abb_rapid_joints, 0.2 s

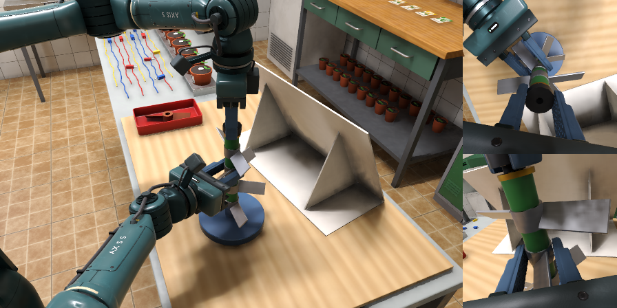R joints 69 4 -101 76 -28 -29 -73, 561 191 169, 67 72 -18, 73 -68 0, 33. L joints 91 31 -80 72 -92 101 -144, 562 194 271, 0 0 -100, 9 100 0, 32. Torso joints 501. Camera 525 -356 656, 5 77 -63, 100 -6 0
T_ROB_R: MoveAbsJ [68.6,4.1,-101.4,75.8,-27.9,-29.5,-73.3], vmax, fine, tool0;
T_ROB_R: g_MoveTo 32.8;
T_ROB_L: MoveAbsJ [91.3,30.8,-80.2,71.7,-92.4,100.5,-144.1], vmax, fine, tool0;
T_ROB_L: g_MoveTo 32.3;
Set_torso [501.3];

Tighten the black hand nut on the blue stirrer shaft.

T_ROB_R: g_MoveTo 0.3;
T_ROB_L: MoveAbsJ [91.3,30.9,-80.2,71.8,-92.4,100.4,-144.1], vmax, fine, tool0;
T_ROB_L: g_MoveTo 46.3;
